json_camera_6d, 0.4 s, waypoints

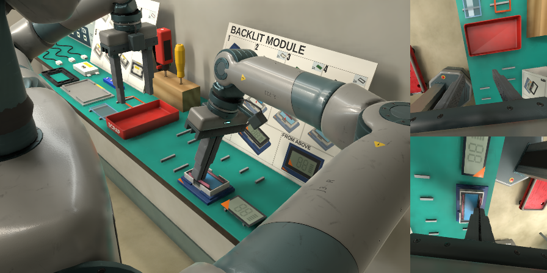R -13 81 866, -28 81 52, -77 13 -62, 2. L -176 -109 988, 1 86 51, 78 -33 54, 70. Camera 550, -1 -86 -50
{"right": {"position": [-0.013, 0.081, 0.866], "rotation": [0.572, 0.576, -0.585, -0.771, 0.134, -0.622], "gripper": 0.002}, "left": {"position": [-0.176, -0.109, 0.988], "rotation": [-0.630, -0.386, 0.674, 0.776, -0.327, 0.539], "gripper": 0.070}}

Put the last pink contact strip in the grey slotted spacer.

{"right": {"position": [-0.011, 0.082, 0.869], "rotation": [0.572, 0.576, -0.584, -0.771, 0.135, -0.622], "gripper": 0.000}, "left": {"position": [-0.176, -0.109, 0.988], "rotation": [-0.630, -0.385, 0.674, 0.777, -0.327, 0.538], "gripper": 0.070}}
